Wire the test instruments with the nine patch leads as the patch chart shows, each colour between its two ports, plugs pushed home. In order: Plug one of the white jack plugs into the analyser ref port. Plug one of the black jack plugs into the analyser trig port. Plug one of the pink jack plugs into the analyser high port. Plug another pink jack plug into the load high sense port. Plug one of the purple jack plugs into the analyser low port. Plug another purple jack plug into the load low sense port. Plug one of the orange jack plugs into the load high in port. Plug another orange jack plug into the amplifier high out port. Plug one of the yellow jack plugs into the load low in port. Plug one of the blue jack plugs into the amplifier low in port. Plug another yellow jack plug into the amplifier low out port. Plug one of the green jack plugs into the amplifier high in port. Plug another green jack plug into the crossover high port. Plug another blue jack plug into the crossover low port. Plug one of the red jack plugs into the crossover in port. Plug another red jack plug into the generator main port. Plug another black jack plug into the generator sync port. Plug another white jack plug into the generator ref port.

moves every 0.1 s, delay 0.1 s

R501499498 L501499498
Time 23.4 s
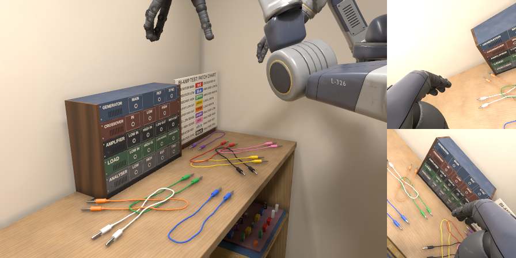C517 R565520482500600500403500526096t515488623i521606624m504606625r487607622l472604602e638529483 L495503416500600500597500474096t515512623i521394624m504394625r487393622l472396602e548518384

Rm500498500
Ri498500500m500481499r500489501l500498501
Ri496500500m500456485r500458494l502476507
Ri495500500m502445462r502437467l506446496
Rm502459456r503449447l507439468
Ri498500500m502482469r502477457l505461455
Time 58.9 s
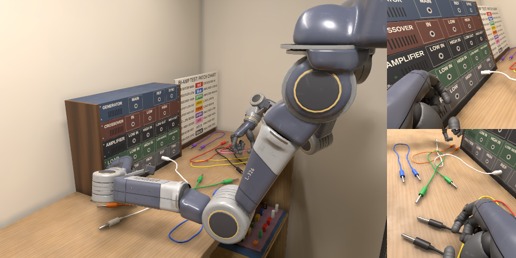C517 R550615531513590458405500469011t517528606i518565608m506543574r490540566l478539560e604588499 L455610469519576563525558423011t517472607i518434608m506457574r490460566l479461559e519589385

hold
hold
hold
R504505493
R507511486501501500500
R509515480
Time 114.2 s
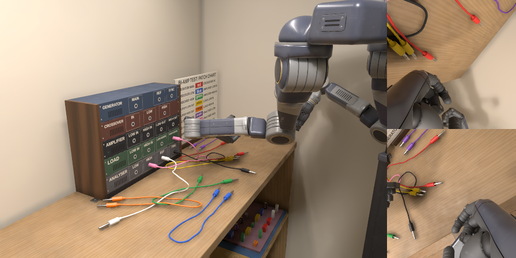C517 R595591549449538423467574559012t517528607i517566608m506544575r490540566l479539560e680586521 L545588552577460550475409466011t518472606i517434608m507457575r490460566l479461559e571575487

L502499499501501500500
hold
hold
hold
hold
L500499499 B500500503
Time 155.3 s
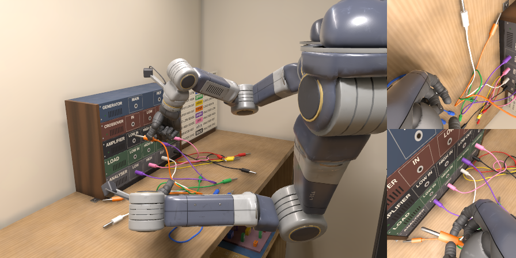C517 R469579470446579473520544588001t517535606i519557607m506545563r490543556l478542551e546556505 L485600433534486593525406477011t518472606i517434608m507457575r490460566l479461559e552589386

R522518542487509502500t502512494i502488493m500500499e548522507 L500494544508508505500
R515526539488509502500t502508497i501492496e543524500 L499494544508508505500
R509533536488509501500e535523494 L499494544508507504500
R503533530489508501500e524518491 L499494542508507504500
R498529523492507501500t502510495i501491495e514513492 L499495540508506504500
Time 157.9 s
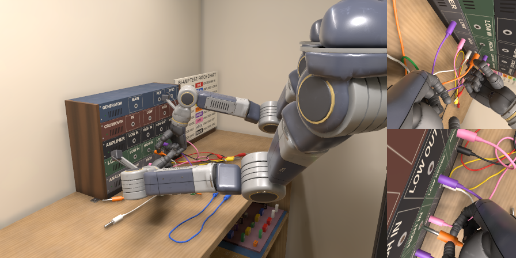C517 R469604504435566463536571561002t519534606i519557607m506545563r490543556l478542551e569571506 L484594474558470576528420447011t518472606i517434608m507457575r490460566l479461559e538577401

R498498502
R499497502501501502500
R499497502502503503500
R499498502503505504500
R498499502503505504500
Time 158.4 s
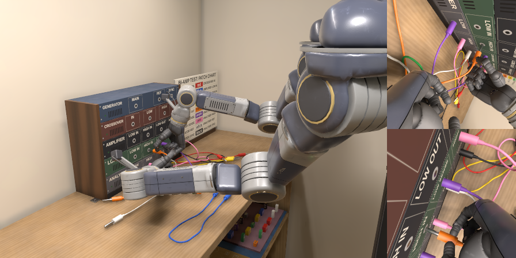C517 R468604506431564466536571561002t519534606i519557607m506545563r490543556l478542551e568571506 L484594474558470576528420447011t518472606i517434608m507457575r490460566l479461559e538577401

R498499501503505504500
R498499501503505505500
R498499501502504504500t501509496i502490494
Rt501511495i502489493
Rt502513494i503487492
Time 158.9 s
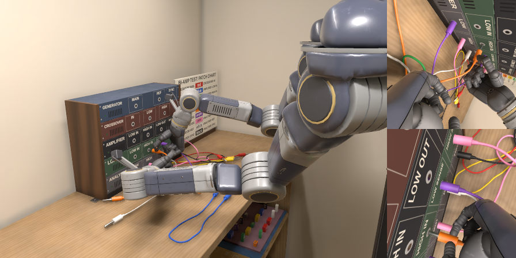C517 R467604507425561474536571561002t518534606i518557607m506545563r490543556l478542551e570573504 L485594474558470576528420447011t518472606i517434608m507457575r490460566l479461559e538577401

Rt502515493i503486491
R499498500t503517491i504484489
R497498501i504483489
R494498502500499500500
R492498504
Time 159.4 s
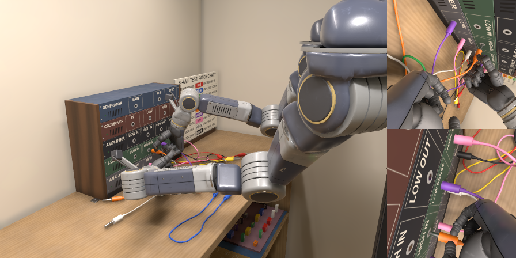C517 R466604507425561474536571561002t518535606i518558608m506545563r490543556l478542551e570573504 L485594474558470576528420447011t518472606i517434608m507457575r490460566l479461559e538577401

R491498505e492492504
R489497506e491491504
R488497507e490493503
R489498506e491495502
R491498505e493495502
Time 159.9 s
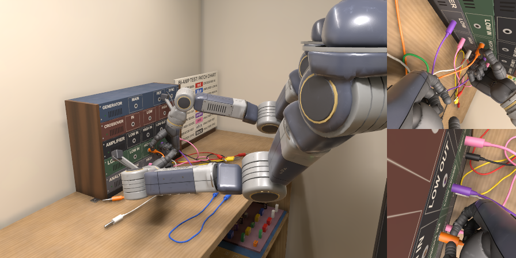C517 R462604509425561474536571561001t517535606i518558608m506545563r490543556l478542551e566571505 L485594474558470576528420447011t518472606i517434608m507457575r490460566l479461559e538577400

R492497504t503517491i504483490
hold
R493498504
hold
hold
R496498502 L503500491
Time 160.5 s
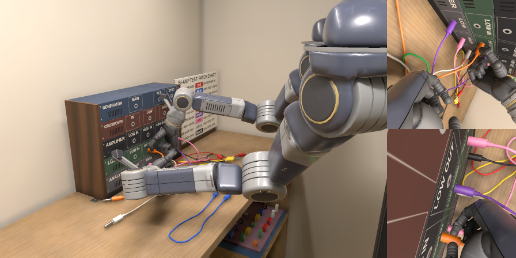C517 R462604510425561474536571561001t515536605i518558608m506545563r490543556l478542551e565570505 L485594474558470576528420447011t518472606i517434608m507457575r490460566l479461559e538577401

R498498501t504515492i503484490 L509500480
R499498500t502507497i502492496 L516500469
Rt500499500i499500500 L521500459
Rt499498500i499502500 L524500454
Rt500497501i499503500 L525499453
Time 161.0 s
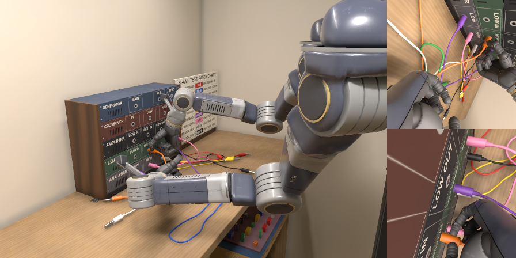C517 R462604510425561474536571561002t515535605i519558608m506545563r490543556l478542551e566570505 L491594461558470576528420447011t518472606i517434608m507457575r490460566l479461559e547583395

R504494502t500496500i499503499 L524499453
R513486504501499500500t501494500i499506499m500499504r500499502l500499501 L524500454e520520459
R512477499504496499500t502497500m500498507r500498506l500498505 L521500461e515520451
R503472489508492498500i500503500m500498508r500498504l500499504 L516499471e509515455
R495475482511490497500t502500501m500500506r500497504l500499503 L509499483e503508472
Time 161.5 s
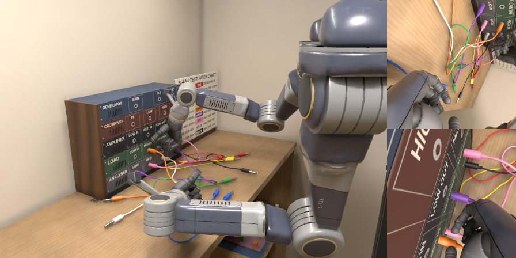C517 R465598511426562474535569564011t515529606i517565608m506544567r490542558l478540552e568569507 L503594437558471576529420447011t518472606i517434608m507457575r490460566l479461559e560594375

R491483478512489496500m500500504r500498504l501498503 L503500493e500503490
R489493474512489496500
R488502471512488497500m500500502l501499502
R488507469512488497500r500500502l501500501e481494496
R489509468512489497500l500501501e479493494
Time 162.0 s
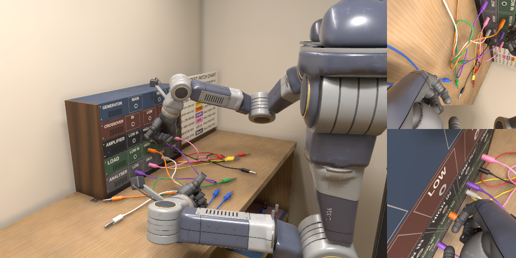C517 R460592499436572474523550583011t517528607i518566608m506543573r490539564l479538558e559563508 L505594433558470576528420447011t518472606i517434608m507457575r490460566l479461559e561596367

R488509469512489497500r500501501e478494492
R488510469512489497500r500501501l500501501e477494490
R488511469512489497500e477495488
R488511469512489497500e477495487
R490515472512489497500e479497487
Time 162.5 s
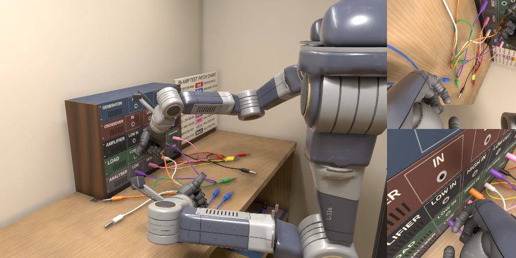C517 R453598482446581479505528596011t517528607i518566608m506543574r490540566l479539559e547559504 L505594433558470576528420447011t518472606i517434608m507457575r490460566l479461559e561596367

R492519477512489497500
R493523482512489497500
R495526485511489497500
R496523488509491498500
R498517490507494498500e492500491
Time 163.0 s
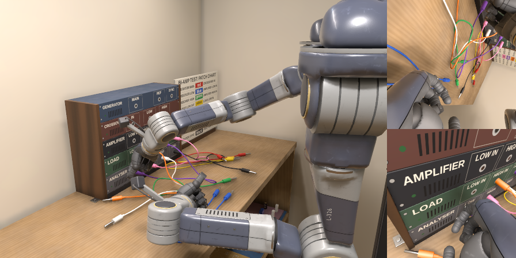C517 R449610470455588488485506599011t517528607i518566608m506543574r490540566l479539559e538560496 L505594433558470576528420447011t518472606i517434608m507457575r490460566l479461559e561596367

R499510494504496499500
hold
hold
hold
hold
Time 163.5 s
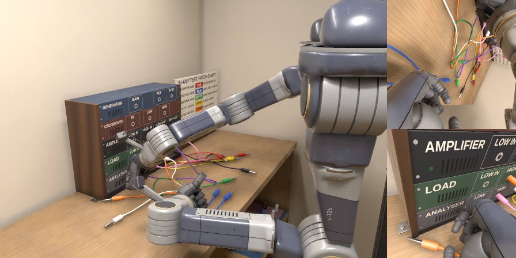C517 R448615468457590491479500598011t517528607i518566608m506543574r490540566l479539559e536560494 L505594433558470576528420447011t518472606i517434608m507457575r490460566l479461559e561596367

hold
hold
R501499500 L502500499
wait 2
R494508497500497500500
R487518496500493500500
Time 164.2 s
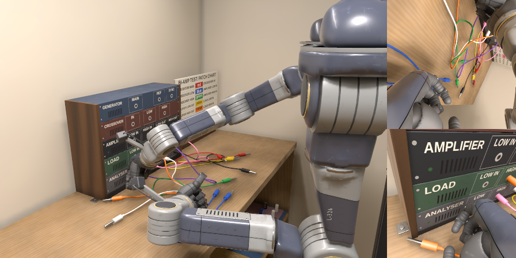C517 R448615468457590491479500598011t517528607i518566608m506543574r490540566l479539559e536560494 L505594433558470576528420447011t518472606i517434608m507457575r490460566l479461559e561596367

R486521496500493500500
R489520497500495500500
R495518497500496500500e496503493
R499514499
R499507501
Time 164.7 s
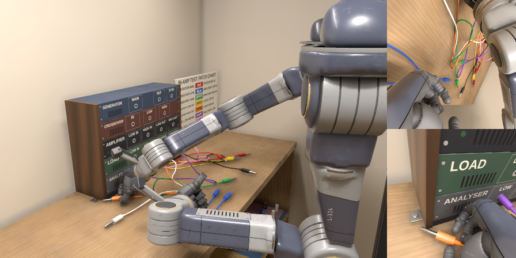C517 R442627466458590486469500595011t517528607i517566608m506543574r490540566l479539559e535562490 L506594433558470576528420447011t518472606i517434608m507457575r490460566l479461559e561596367

R499502501500500500500
Rt500504500i500495500
hold
hold
Rt500503500i501495500 L501499500
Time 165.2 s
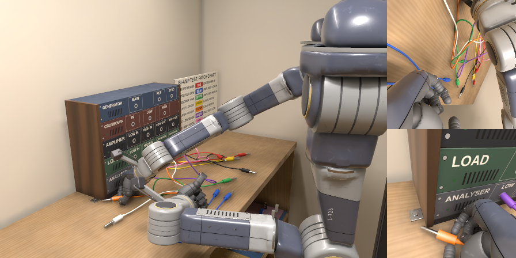C517 R442628466458590487469500595006t518531606i518562607m506543574r490540566l479539559e534563489 L506594433558470576528420447011t518472606i517434608m507457575r490460566l479461559e561596367

Rt500502501
Ri501496501
Rt500501499i500498499
Rt500508496i501492495m500500497r500500498l500500498
Rt501514492i502487491r500500497
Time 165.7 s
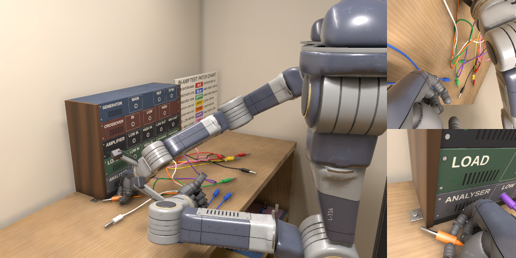C517 R442628466458590486469500595003t518533606i519558608m506543574r490540566l479539559e535563489 L506594433558470576528420447011t518472606i517434608m507457575r490460566l479461559e561596367

Rt502515492i503486491m500500497l501500497
Rt501516492i502485491m500500497r500500497
Rm500500497r500500497l501501498
Rt502514493i502486493m500500497l500501498
Rt502516492i502485492m500500497r500500497l500500498
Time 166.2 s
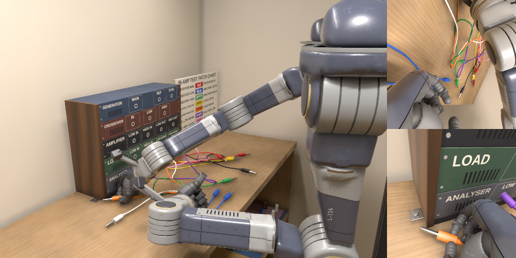C517 R442628466458590486469500595001t517535605i519557606m506543569r490540562l479540556e534563489 L506594433558470576528420447011t518472606i517434608m507457575r490460566l479461559e561596367

Rm500500497l500500498
Rm500500497r500501497l500501498
R502495501i503485491m500500497l500501498
R503484501
R505470500499501500500t503514492i503486492m500501498r499501498l500501498
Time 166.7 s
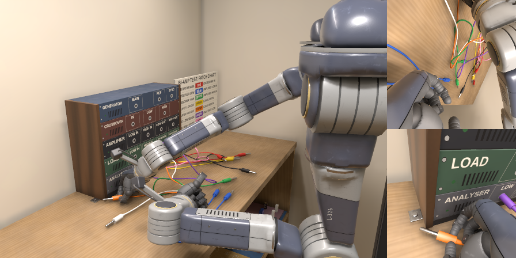C517 R442626466459590487469500595000t517535606i519557607m506544564r490541558l479541552e535562490 L506594433558470576528420447011t518472606i517434608m507457575r490460566l479461559e561596367

R509459498498502500500t502510495i502490495e501486513
R513454496496504500500t502507496i502493496m500501499e501484514
R515453494495506500500t502509495i502491495r500502499e501486512
R515453493494506500500t502511494i502489494e500488509
R515452493493506500500t502513493i502487492e499488507
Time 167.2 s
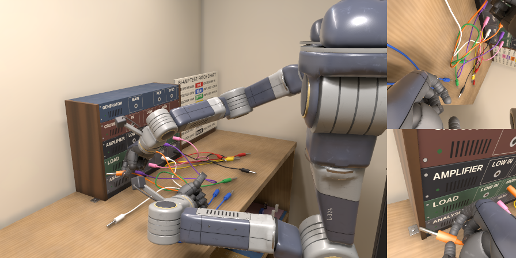C517 R448603465457589483475506597002t518535606i519557607m506545562r490542556l478542550e536556496 L506594433558470576528420447011t518472606i517434608m507457575r490460566l479461559e561596367

R516453492493507500500t501515492i502486491e498488505
R517453493493507500500t502516491i503485491e497487504
R518453495493507500500e497486505
R520453497493507500500e498487505 L501500499
R522454499493506500500e499487505
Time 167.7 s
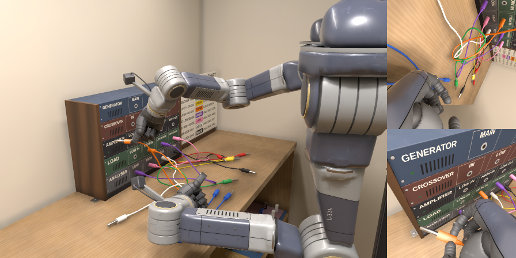C517 R457577462454586477488519597001t518535606i519557607m506545562r490543555l478542550e535549500 L506594433558470576528420447011t518472606i517434608m507457575r490460566l479461559e561596367

R523455501493506500500e500479509
R526458507493507500500e506468517
R530463514492507499500e516462524
R533468520492507499500e526461527
R535473525493507500500e537463529
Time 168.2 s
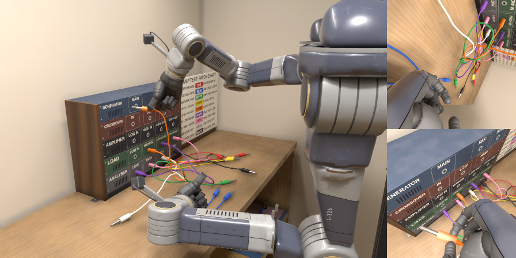C517 R471555466451582472500532595001t518535606i519557607m506545562r490543555l478542550e539535508 L505594433558470576528420446011t518472606i517434608m507457575r490460566l479461559e561596367

R536480529493507500500e547467528 Le499501501
R536488533493507500500e556472526
R534495536492507500500e562475520
R532500537492506499500e562488515
R530506538493506499500e557507510 L501499505
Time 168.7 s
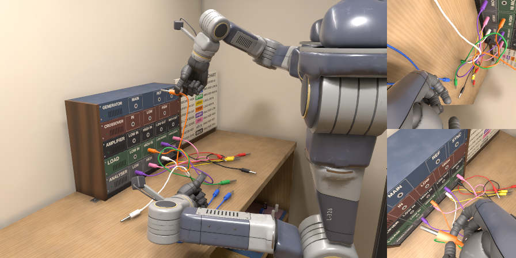C517 R489548484446578468512545588001t518535606i519557607m506545562r490543555l478542550e566518522 L506594433558470576528420447011t518472606i517434608m507457575r490460566l479461559e561596367

R527512539493507500500e550518504 L501497516
R523517540493507500500 L500494528
R520521540493506499500 L500492539
R516524539494506499500t502514492i503487492 L500491545
R513527539494507500500t502510495i502491495e526523493 L501490547
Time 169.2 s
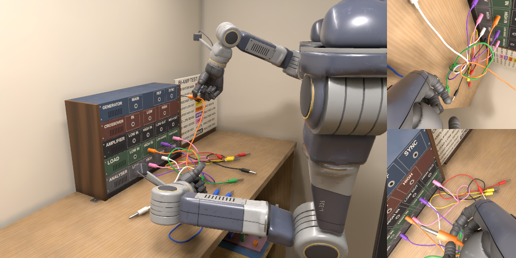C517 R502557507442573464523557579001t518535606i519557607m506545562r490543555l478542550e594528524 L506591448558470575528420446011t518472606i517434608m507457575r490460566l479461559e560594375

R509529537494507500500t501507496i501493496 L500489547
R504532535494507500500 L500490547
R498535532494507500500t501509495i502491495 L500490547
R493536529494507500500t501511494i502489494 L501490547
R489534524494506500500t502513494i503487493 L501490547
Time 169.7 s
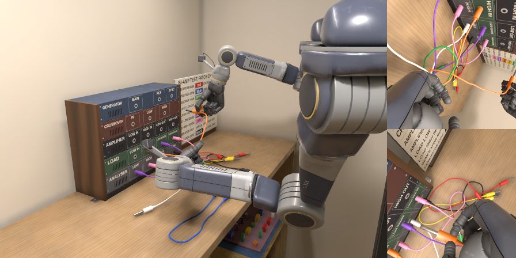C517 R504575527437568462532567567002t518535605i519557607m506545562r490543555l478542550e602541520 L505586475558470575528420446011t518472606i517434608m507457575r490460566l479461559e557586391

R488528518496505500500t502514492i503486491 L500490547e490478528
R487520513498504500500t502516491i503485491 L501490546
R485514510 L501491545
R484510509t502514492i503486492 L501492538
R485508508t501510495i501490495 L501494528
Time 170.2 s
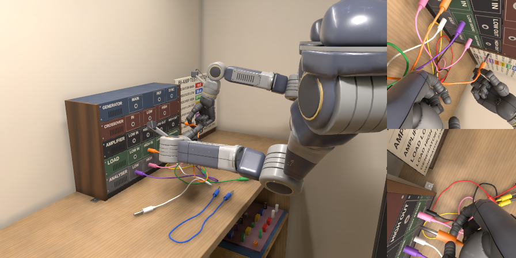C517 R496588536435566462536570561001t519535605i519557607m506545562r490543555l478542550e595548520 L505581502559470575528421446011t518472606i517434608m507457575r490460566l479461559e550575405

R489505505t501506497i501494497 L501496517
L501498506
Ri501493496 L502499500500500499500
R501498499
L501499498500500500500
